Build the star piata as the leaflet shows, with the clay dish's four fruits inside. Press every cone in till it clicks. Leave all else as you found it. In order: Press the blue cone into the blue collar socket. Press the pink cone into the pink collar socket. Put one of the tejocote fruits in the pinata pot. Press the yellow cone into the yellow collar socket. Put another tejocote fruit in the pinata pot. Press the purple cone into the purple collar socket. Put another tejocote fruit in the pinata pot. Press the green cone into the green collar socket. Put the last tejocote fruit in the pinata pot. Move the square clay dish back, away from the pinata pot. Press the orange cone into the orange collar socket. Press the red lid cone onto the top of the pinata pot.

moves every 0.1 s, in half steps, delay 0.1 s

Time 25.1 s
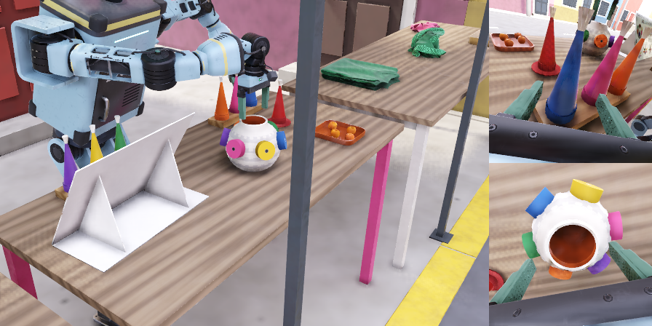C527 R510652633500600500439500421110e443604596 L507674761526521406403500474080e455599800

R500534500 L516550463
R500532500 L511548472
R500522500 L507536482
R500514500500500500466 L503524489500500500470
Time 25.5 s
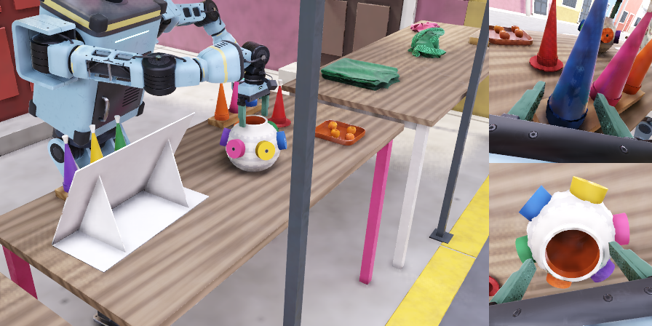C527 R510659632500600500439500421110e442607596 L511684754525520405403500474074e461606796

L500514494
hold
hold
hold
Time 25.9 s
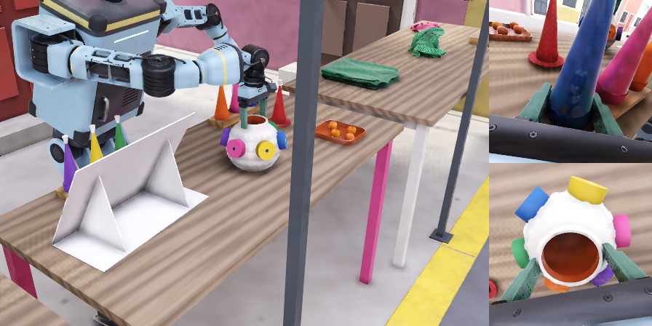C527 R510659632500600500439500421092e442608596 L511686753525520405403500474056e462607796

L500498500
L501488499
R500500503 L503470497
R499498504500502500500 L503456497501500501500
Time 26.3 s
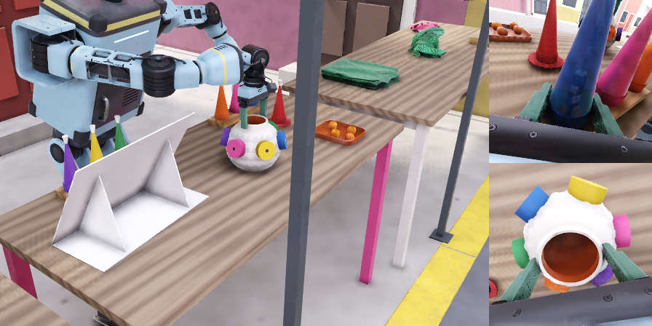C527 R510659632500600500439500421092e442608596 L511683753525520405403500474056e460605797

R494496506500506500500 L505446489503502506500
R490494510500512500500 L508440477504504510500
R485494513501518501500e498494493 L514440463507506513500
R479494516500522500500 L518442453507506515500e473476513
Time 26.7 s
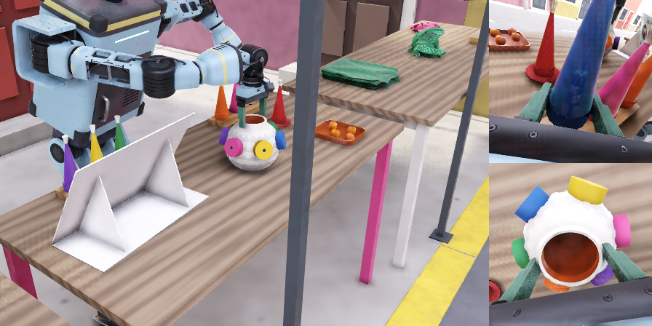C527 R508659634500600500432500426092e442608595 L513671748521525406403494476056e454596801

R479494516500524500500 L519444446510508518500e480486509
R479494516500526500500 L519444440512508520500
R479494516501524501500 L516448438512506520500
R480496514501522501500 L513450435509504520500
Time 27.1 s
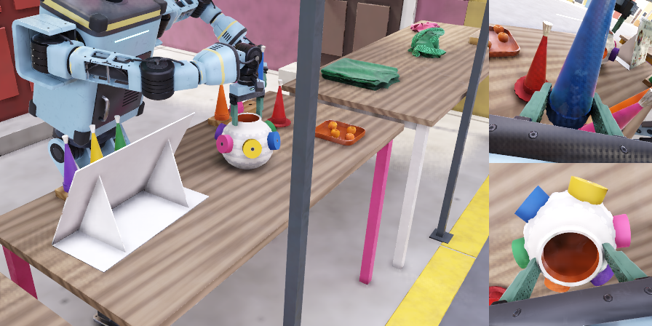C527 R504659637500600499421500439092e441609593 L517660737513534407403484481056e451594802

R485498510500518500500 L510454432510504518500
R489500509500512500500 L507458429510504518500
R492502506 L506464425510504515500
R496504504501500501518 L507472424509502514500
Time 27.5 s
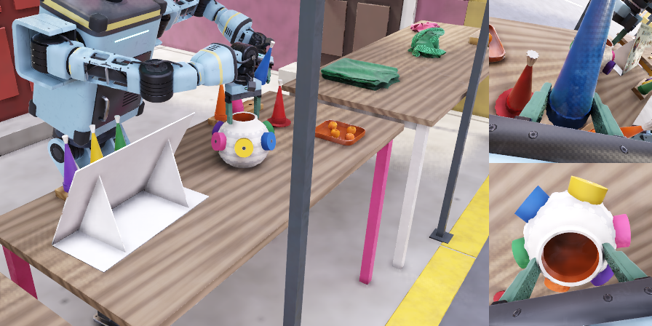C527 R502659639500600500414500449092e441610592 L519651722505542409406472482056e453593801

R499502501 L512478425510500513500
R499500501499500501500 L514482425511500511500
L520488425511498511500
L523494422513496513500
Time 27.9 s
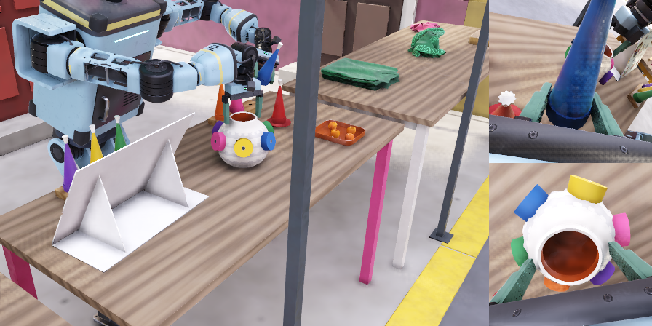C527 R501659639500600500414500449110e441610592 L521646706500549413408465480056e460597797

L527502423513494513500
L529508425513494513500
R500490500 L529518422514496514500
R500476500 L529526422517494514500
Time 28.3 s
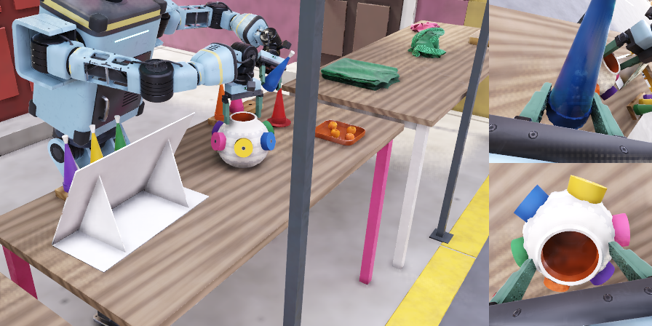C527 R501659639500600499414499449110e441610592 L527647689497557418413458474056e472604789

R498458493500498497500 L530532420521494515500e565518424
R497444483497496492474 L531534416524492515500
R494440469494494486500 L530536412527492515500
R491444455491490480500 L527540409528490514500
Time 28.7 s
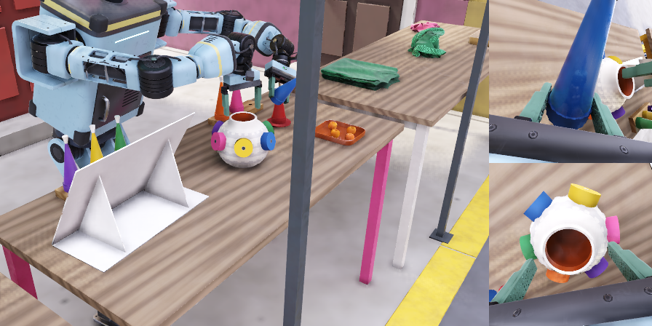C527 R501648636506600497416504447093e440605587 L535655669492570429421453462056e490610766

R488456444488486475500 L524540409528488514500
R486462437487484473500e465476424 L520538411528488514500
R482462432487484470500 L516536412530488512500
R482462432487484470500 L512532414528486511500
